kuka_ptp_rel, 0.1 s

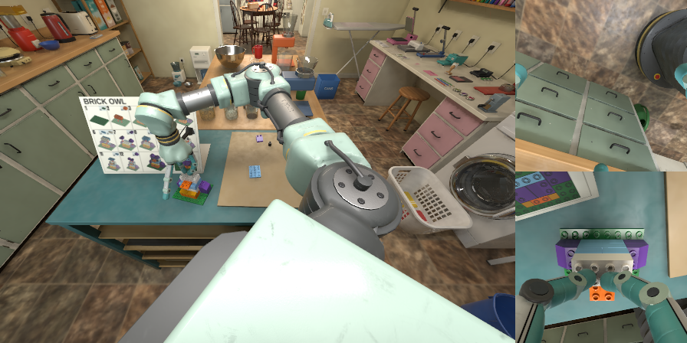R joints 91 44 -97 102 -122 101 36, 500 -226 965, 0 0 -100, -99 15 0, 74, tips 0 -14 148, 7 4 147, -98 57 127. L joints 103 80 -84 117 -129 134 -101, 359 429 1095, 0 0 -100, 0 -100 0, 142, tips 0 82 147, 71 -41 147, -71 -41 147. Torso joints 404. Base. Head -54 50. Camera 71 -61 1434, 38 -52 -77, -81 -59 0

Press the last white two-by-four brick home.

R: PTP_REL {A1 0.76, A2 -0.22, A3 0.16, A4 0.20, A5 0.34, A6 0.73, A7 0.02}
R: GRIP(70.1)
